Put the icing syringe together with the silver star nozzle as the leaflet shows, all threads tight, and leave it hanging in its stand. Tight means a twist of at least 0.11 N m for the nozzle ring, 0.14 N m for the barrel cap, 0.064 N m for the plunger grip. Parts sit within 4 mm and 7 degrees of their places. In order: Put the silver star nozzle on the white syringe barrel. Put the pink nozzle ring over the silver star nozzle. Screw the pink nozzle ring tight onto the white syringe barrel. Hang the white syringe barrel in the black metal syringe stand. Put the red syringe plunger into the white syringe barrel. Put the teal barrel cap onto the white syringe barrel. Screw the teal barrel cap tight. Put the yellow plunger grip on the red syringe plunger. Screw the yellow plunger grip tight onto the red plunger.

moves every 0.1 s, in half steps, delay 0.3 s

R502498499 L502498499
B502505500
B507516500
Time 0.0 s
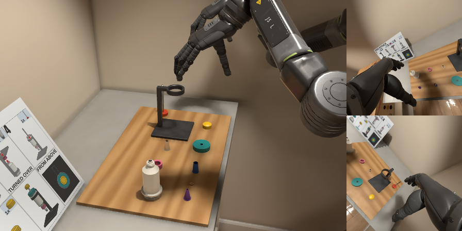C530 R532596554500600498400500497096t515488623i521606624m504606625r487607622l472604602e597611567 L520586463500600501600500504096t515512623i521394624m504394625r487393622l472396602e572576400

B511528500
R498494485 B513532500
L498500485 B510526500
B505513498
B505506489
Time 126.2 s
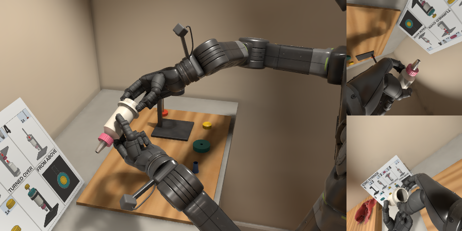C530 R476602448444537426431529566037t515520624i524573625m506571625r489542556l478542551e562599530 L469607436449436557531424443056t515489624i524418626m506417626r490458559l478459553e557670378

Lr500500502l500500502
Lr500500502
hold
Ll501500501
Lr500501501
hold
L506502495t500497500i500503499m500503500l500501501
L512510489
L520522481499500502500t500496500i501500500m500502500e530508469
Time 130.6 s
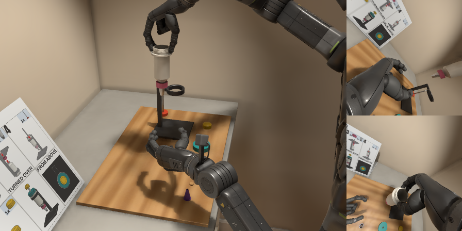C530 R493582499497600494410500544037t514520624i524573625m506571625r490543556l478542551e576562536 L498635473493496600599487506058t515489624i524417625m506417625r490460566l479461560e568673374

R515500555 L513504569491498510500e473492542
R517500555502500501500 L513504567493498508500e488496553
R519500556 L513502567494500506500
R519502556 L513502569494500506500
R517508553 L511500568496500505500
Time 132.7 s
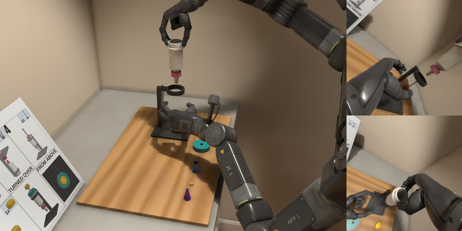C530 R502590532499600499409499543037t515520624i524573625m506571625r490543556l478542551e592571552 L504638516492508599600502508058t515489624i524417625m506417625r490460566l479461560e556667403

R501502498
R501510498
R501518498
R501520498499500502500
R501524498
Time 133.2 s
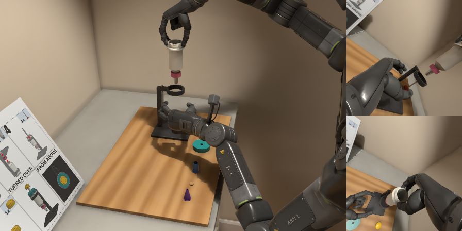C530 R501591531499600499409499543037t515520624i524573625m506571625r490543556l478542551e592571552 L504638516492508599600502508058t515489624i524417625m506417625r490460566l479461560e556667403

R502526501
R502528501
R501528498
R499530496e506512506
R501528496e510510507
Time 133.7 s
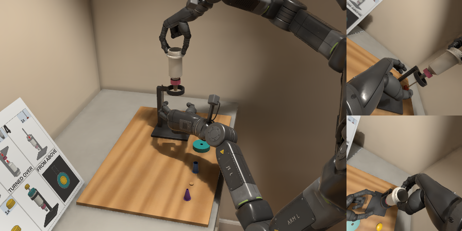C530 R501599532498600498410499543037t515520624i524573625m506571625r490543556l478542551e593575554 L504638516492508599600502508058t515489624i524417625m506417625r490460566l479461560e556667403

R503522497501500502500
R503518497
R503514497500500500500
R501510496
hold
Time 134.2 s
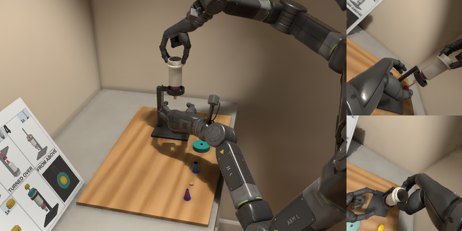C530 R501606532497600499409498542037t515520624i524573625m506571625r490543556l478542551e594578556 L504638516492508599600502508058t515489624i524417625m506417625r490460566l479461560e556667403

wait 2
R501498496
hold
R501502496
R501502496
R502504499
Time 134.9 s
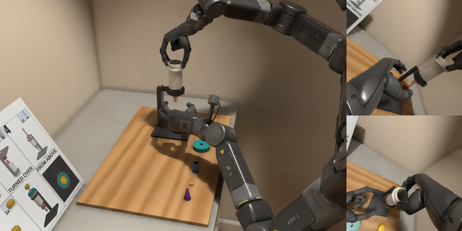C530 R501608532497600498409498542037t515520624i524573625m506571625r490543556l478542551e594579556 L504638516492508599600502508058t515489624i524417625m506417625r490460566l479461560e556667403

R502504499
R502504499
R501502496
R501504496
R501504496
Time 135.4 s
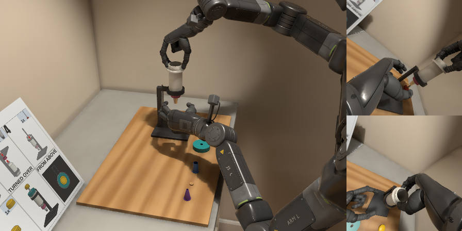C530 R502609532497600498409498542037t515520624i524573625m506571625r490543556l478542551e595580556 L504638516492508599600502508058t515489624i524417625m506417625r490460566l479461560e556667403

R501504496
R501502496
R501502496
hold
hold
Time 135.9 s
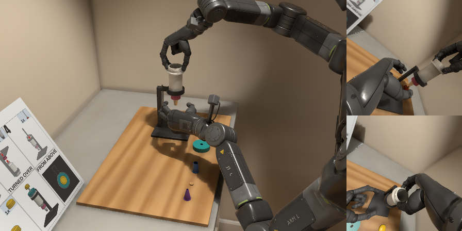C530 R501611531497600499409498542037t515520624i524573625m506571625r490543556l478542551e595580556 L504638516492508599600502508058t515489624i524417625m506417625r490460566l479461560e556667403

hold
R501500498
R501504498
R501508496
R501508496
R501510496
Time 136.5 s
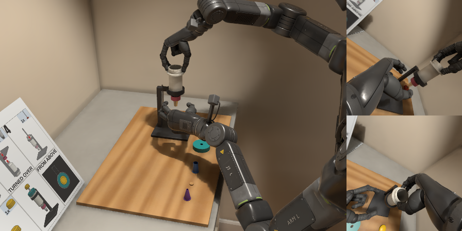C530 R501612532497600498409498542037t515520624i524573625m506571625r490543556l478542551e595581556 L504638516492508599600502508058t515489624i524417625m506417625r490460566l479461560e556667403

R502512499
R502512499
R501512498
R501514498
R501514498
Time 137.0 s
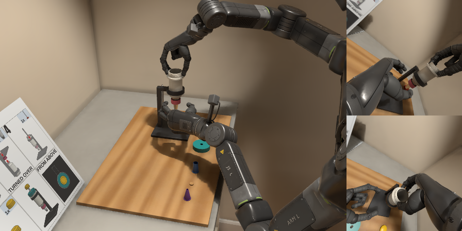C530 R502616532497600499409498542037t515520624i524573625m506571625r490543556l478542551e595583557 L504638516492508599600502508058t515489624i524417625m506417625r490460566l479461560e556667403

R501514498
R501514498
R503514497
R503512497
R501512498e502500501
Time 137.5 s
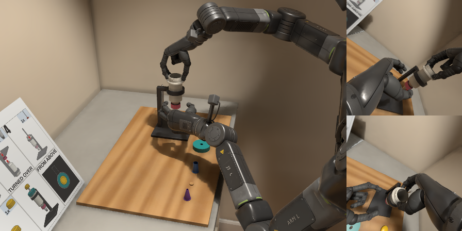C530 R501620532497600499409498542037t515520624i524573625m506571625r490543556l478542551e595585557 L504638516492508599600502508058t515489624i524417625m506417625r490460566l479461560e556667403

R501512498
R501510498
R501510496
R501506496
R501502496
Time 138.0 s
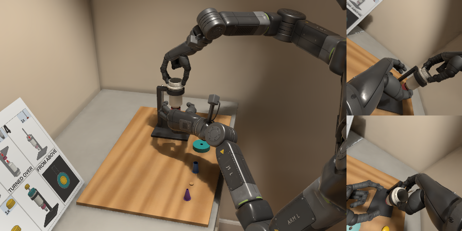C530 R502624532497600498409498542037t515520624i524573625m506571625r490543556l478542551e596586558 L504638516492508599600502508058t515489624i524417625m506417625r490460566l479461560e556667403

R501500496
hold
hold
hold
Rt501516496i499491498m500493498
